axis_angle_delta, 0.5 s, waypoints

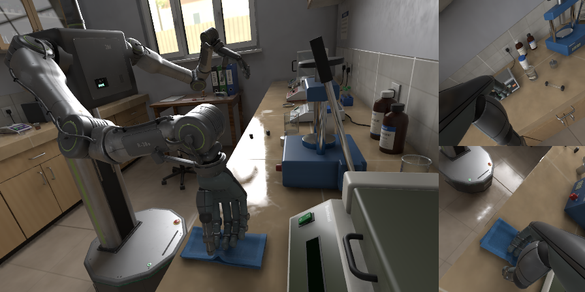R 739 -516 42, 7 -55 -83, 2 83 -55, 33, tips 18 31 148, 25 82 149, 5 82 150, -15 80 145, -32 83 130. L 591 390 269, 0 0 -100, -100 0 0, 114, tips 18 13 147, 25 -124 148, 5 -124 149, -15 -125 145, -33 -123 122. Camera 903 -858 409, -31 87 -37, 95 29 -13

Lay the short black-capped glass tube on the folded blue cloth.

right position: 0.3 9.9 3.8; rotation: 0.97 0.22 0.04 18.7; gripper: 3.2; thumb: 0.0 -0.1 0.0; index: 0.0 -0.2 0.0; middle: 0.0 -0.1 -0.1; ring: 0.0 0.1 0.0; little: 0.0 0.1 0.0
left position: 0.0 0.0 0.0; rotation: -0.01 -1.00 0.02 0.1
